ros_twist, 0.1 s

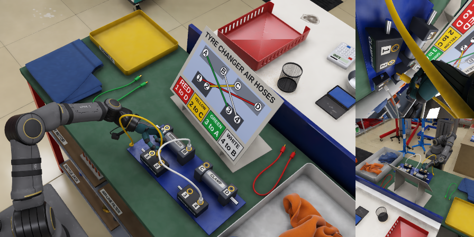R 523 11 122, -12 -97 -23, 96 -6 -29, 0, tips 15 30 91, 16 44 92, 5 38 53. Base. Camera 36 -594 1315, 41 45 -80, 77 -64 4

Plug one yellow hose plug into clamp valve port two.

twist: {linear: {x: 0.000, y: 0.000, z: 0.000}, angular: {x: 0.00, y: 0.00, z: 0.00}}
gripper: {position: 0.000}
thumb: {thumb_x: 0.000, thumb_y: 0.000, thumb_z: 0.000}
index: {index_x: 0.000, index_y: 0.000, index_z: 0.000}
middle: {middle_x: 0.000, middle_y: 0.000, middle_z: 0.000}
cmd_vel: {linear: {x: 0.000, y: 0.000}, angular: {z: 0.00}}
